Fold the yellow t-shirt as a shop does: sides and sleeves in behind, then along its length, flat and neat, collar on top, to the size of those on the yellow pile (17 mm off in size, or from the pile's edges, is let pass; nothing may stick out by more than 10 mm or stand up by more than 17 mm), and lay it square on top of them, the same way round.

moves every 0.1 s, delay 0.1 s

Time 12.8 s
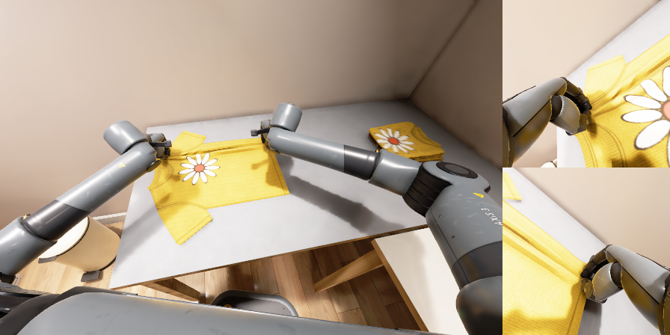C551 R513630383500600502481498598003t518544618i525561622m506565623r486565621e586575297 L420630364500600502519502402001t519455617i525439622m506435622r486434621e384590259

Rt499482504i501509502m500505501r500505500 Lt498520506i501491503m500495502r500495500
Rt499483504i501509502m500506502r499506500 Lt499519505i501490503m500494502r500495500
Rt499485502i501507501m500505501 Lt499516503i501492502m500495502
Rt499488502i500505501 Lt499513502i501494501
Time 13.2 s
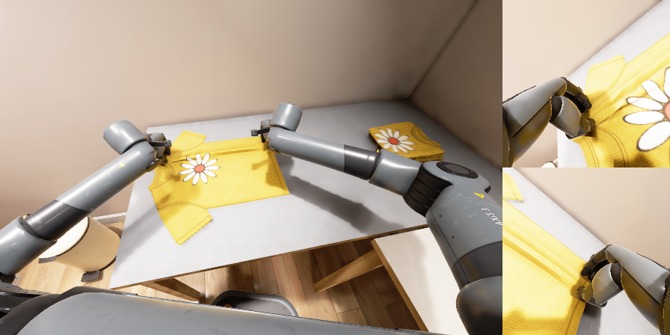C551 R513629384500600502481498598025t517528623i526569625m506570624r485570621e586575297 L420630365500600502519502402024t517471623i526431625m506430624r485430621e384590259

Rt499490501i500502500 Lt499511501m500499500
Ri500499500
Rt500498501r500498500 Lt499502500i500501499m500502499r500502500
Rt501504500r500495500 Lt500494499i500505499r501506500
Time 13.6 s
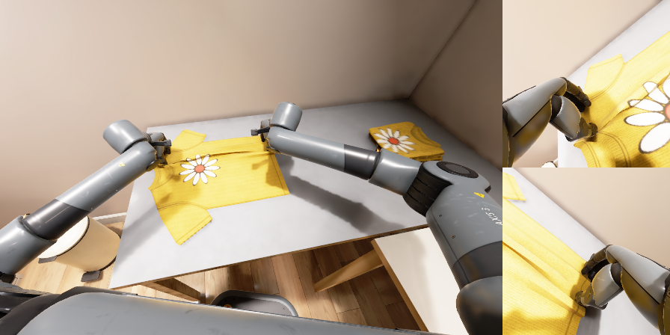C551 R513629384500600502481498598036t516519624i526571625m506572624r485571621e586575297 L420630365500600502519502402036t517480624i526427625m506429625r485430621e384590259

Rt501516497i499493498m500497499 Lt501484497i499510498m500504499
Rt503528492i499487496m500493498 Lt502474493i499514497m500506498
Rt503531489i499484495m500491497r500498500 Lt503471490i499515495m500508497
Rt503526489i499485496m500491498r500498500 Lt503476491i499513496m500508498r500502500
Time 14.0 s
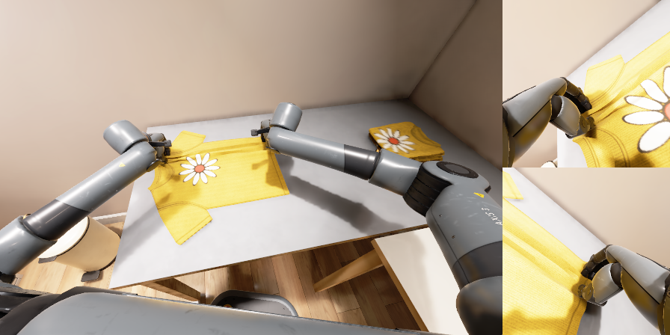C551 R513630383500600502481498598010t518539620i525562622m506567623r486566621e586575297 L420630364500600502519502402008t518461620i525439623m506434623r486435621e384590259

Rt502515494m500493499r500496500 Lt501488496r500503500
R500500500t502515493i499487496m500494499r500496500 Lt502488495i499510497m500505499r500504500
Ri499486496m500493499r500495500 Lt501489495i499511497m500505499r500504500
Rt502517492i499485495m500492498r500496500 Lt502487494i499512496m500506499r500504500
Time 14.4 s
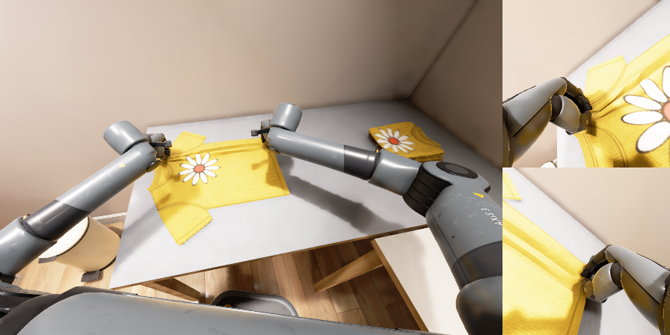C551 R513630383500600502481498598000t518545618i525561623m506562623r486562621e586575297 L420630364500600502519502402000t518455618i525440623m506439622r486439621e384590259

Rt502516493i499485495r500496500 Lt502488495
Rt503521490i499482493m500491497r500497500 Lt503482491i499515494m500507498r500502500
Rt503522489m500491497r500497500 Lt503479490i499517494m500507498r500502500
Rt503523488i498480492m500490496 Lt503478488i498518493m500507497
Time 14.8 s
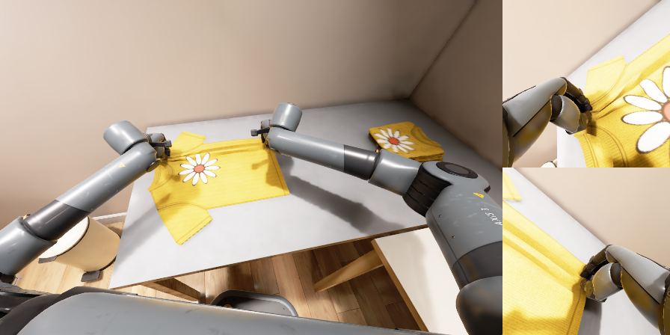C551 R513629383500600502481498598000t518545619i525560624m506561624r486558621e586575297 L420630364500600502519502402000t518454619i525441623m506442623r486442621e384590259

Rr500498500 Lt503477488i498519493m500508497r500502500
Rm500489496 Li498520492m500508497r500502500
Rt504524487i498479491 Lt504477487m500508497r500502500
Rr500499500 Lt504476487i498520492m500509497r500503500
Lt504475486i498521491m500509496
Rm500489495r500499500
Ri498478491 Lt505474486i498521491m500509496r500501500
Lr500501500
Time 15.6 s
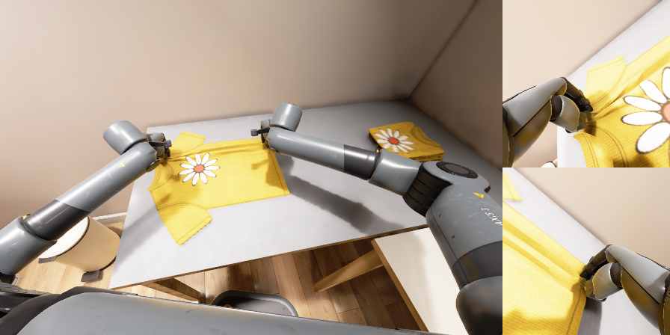C551 R513629384500600502481498598000t518545620i525560624m506560624r487555621e586575297 L420630365500600503519502402000t517454620i524443624m506444624r487447621e384590259

Rt504525487
Rm500489495r500499500 Lt505473485i498522490m500510495r500502500
R500500500t504526486m500488495 L499499501
R500497500i498477490 L499496501
R500494500r500499500 L499492502
R500490500 L500489502t507474485r500501500
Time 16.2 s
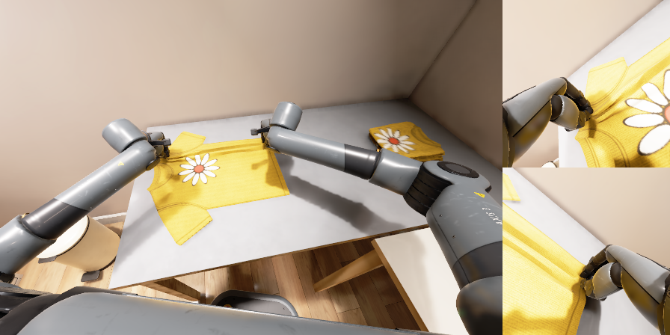C551 R513629383500600502481498598000t518545620i525560625m506560624r487554621e586575297 L420629365500600502519502402000t515452620i524447623m506445624r487449621e384590259

R500488500m500488495 L500487501m500510495
R500487500 L500486500
R501486500e503491501 L500484500i499517492
R501485500501500500500t504527485e504491501 L501483500501500501500
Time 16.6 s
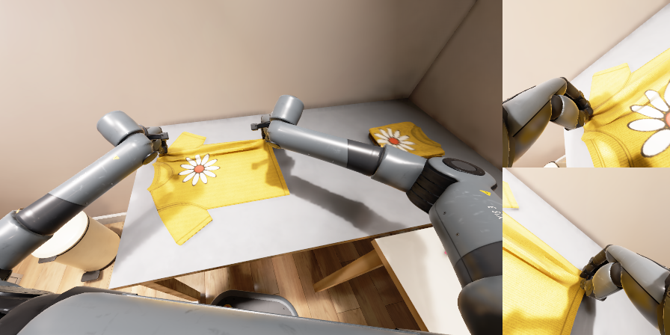C551 R513623383500600502481498598000t518545620i525560625m506559625r487553621e586573297 L420623365500600502519502402000t514449619i524448623m506444624r487450621e384588260

R501483500502500500500m500488494r500499500e505492500 L501482500502500501500
R501482500502500501500 L501481500i499517491
R502479500502500501500 L502479500502500500500
R502478500502500500500 L502478500503500500500
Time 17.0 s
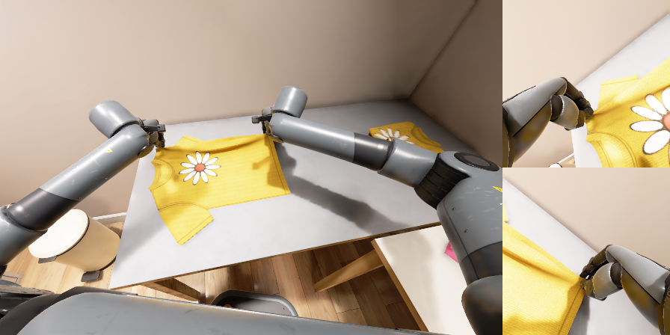C551 R514616383499600505481495598000t518545620i525560625m506559625r487552621e588570298 L421615365499600504520504402000t514449619i524448623m506444624r487450621e383586261

R502476500503500500500 L502477500503500501500
R502475500503500501500 L502476500503500501500
R502473500503500501500 L503474500503500501500
R503472500503500500500 L503473499503500501500
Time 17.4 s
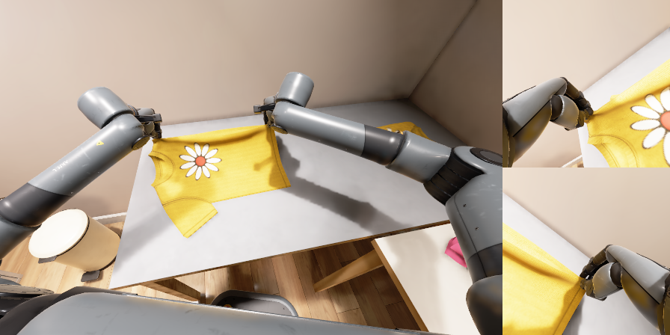C551 R515606384498600509481491598000t518545620i525560625m506559625r487552621e591567297 L422605366498600509520509402000t514449619i524449623m506444624r487450621e382584262

R502470500504500500500e505487500 L503471499504500501500
R503471500504500501500e506487499 L502472499503500501500
R502481500 L501481500502500500500
L501493500
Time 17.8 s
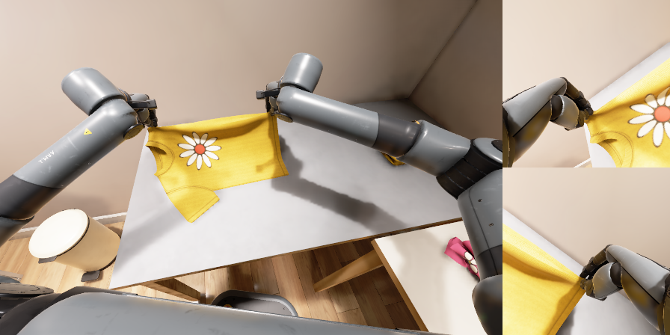C551 R516594384497599514481485597000t518545620i525560625m506559625r487552621e593562297 L423593366497599514519514403000t514449619i524449623m506444624r487450621e381581264

R500499501
hold
hold
R500500499
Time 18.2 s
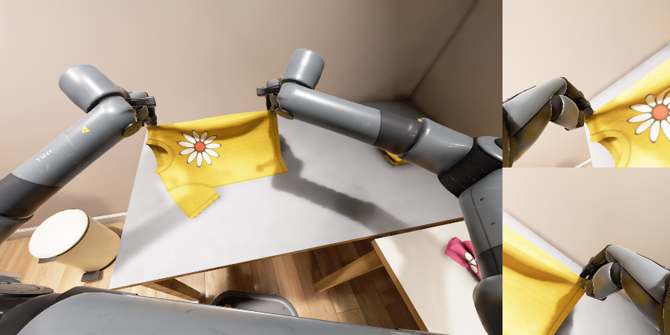C551 R516593384497599514481486597000t518545620i525560625m506559625r487552621e593561297 L423593366497599514520514403000t514449619i524449623m506444624r487450621e381580264

hold
hold
hold
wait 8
R502495501501500500500 L502495501501500500500
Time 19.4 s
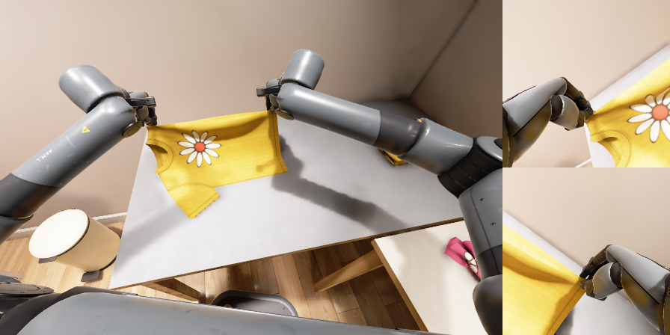C551 R516593384497599514481486597000t518545620i525560625m506559625r487552621e593561297 L423593366497599514520514403000t514449619i524449623m506444624r487450621e381581264

R503491502 L505490503
R504488503502500500500 L507488504501500501500
R504488504 L507488504502500501500
R504487505502500501500 L507487505
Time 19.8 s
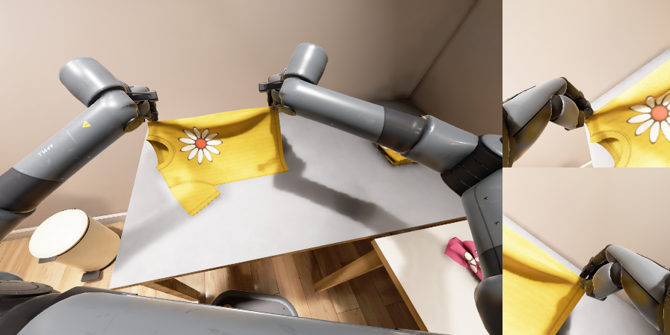C551 R517589385497599516481484597000t518545620i525560625m506559625r487552621e593560297 L425589367496599516519516403000t514449619i524449623m506444624r487450621e382580267

R505485506 L507485506502500500500
R507484507502500500500 L508484507502500500500e501492511
R508484507502500500500 L509484508502501500500
R509484508502500501500 L509483509503501500500
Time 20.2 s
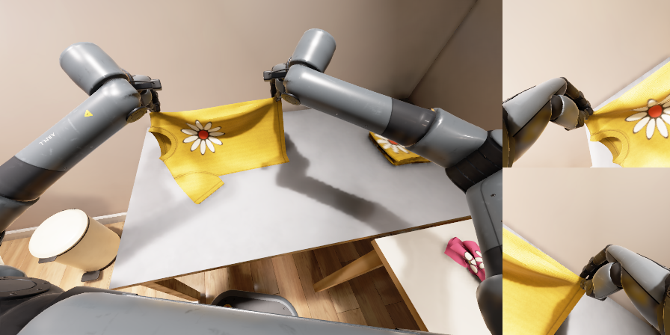C551 R519583388496598519481481596000t518545620i525560625m506559625r487552621e594558297 L428583370496598519519519404000t514449619i524449623m506444624r487450621e383577271

R509483510503500501500 L509483509503500500500
R510482510503500500500 L509482510503500501500
R510482510503500500500 L509482510503500501500
R510482511503500501500 L509482510503500500500
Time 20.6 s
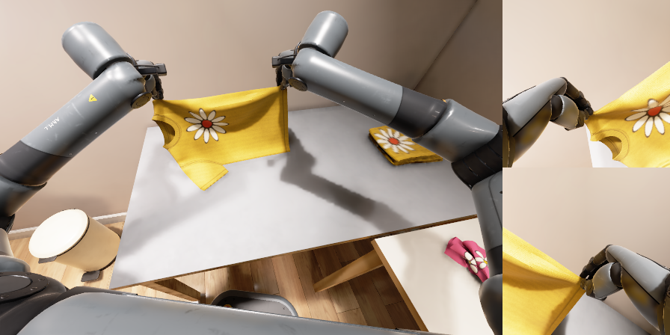C551 R523575392496597522481477596000t518545620i525560625m506559625r487552621e594556297 L432575375495597523518523404000t514449619i524449623m506444624r487450621e385575278

R510483511503500501500e501489501 L509483510503500500500
R510483511503500500500e500491501 L509483511
R510482511503500500500e499494501 L509483511503500501500
R509483510502500501500e499493501 L509483510
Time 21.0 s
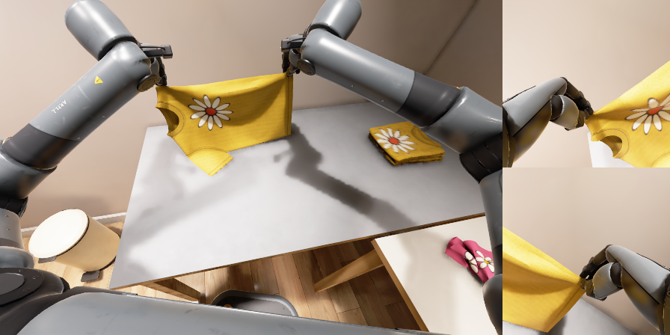C551 R527568398495596526481473594000t518545620i525560625m506559625r487552621e595552297 L436568380495596526519526405000t514449619i524449623m506444624r487450621e388572285

R509484509502500501500 L509483509503500500500
R509485509503500500500 L509484509503500500500
R509485509503500500500 L508485509503500500500
R508485509503500500500 L507486509503500500500
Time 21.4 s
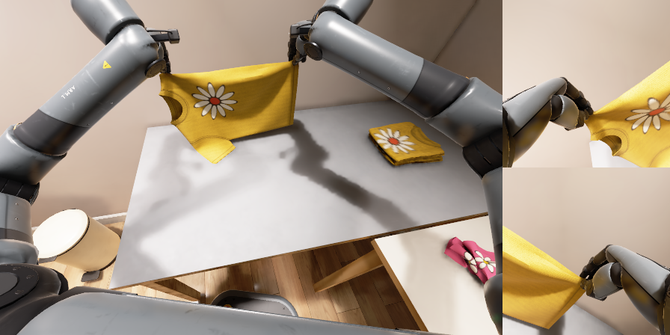C551 R531561402494595530481470593000t518545620i525560625m506559625r487552621e594549297 L440561384494595530518530407000t514449619i524449623m506444624r487450621e391570290

R508485509502500501500 L507485509
R507485509502500501500 L508485508502500501500
R508486509503500500500 L508486508503500501500
R508487509503500500500 L508486509
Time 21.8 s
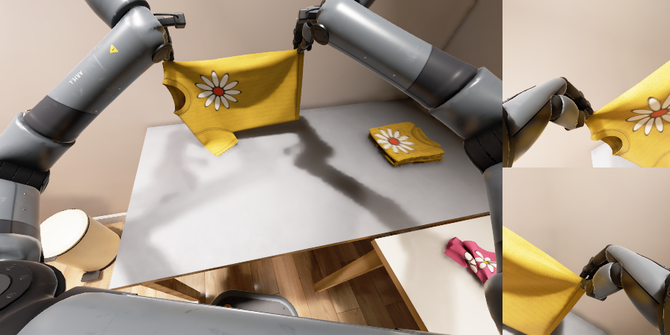C551 R534555406493594533482466592000t518545620i525560625m506559625r487552621e593547298 L443555388493594533518534408000t514449619i524449623m506444624r487450621e395567295

R507486508 L507486509502500500500
R507486508502500501500 L507485508503500500500
R507486508503500501500 L508486508503500501500
R507486508503500500500 L508487508503500501500
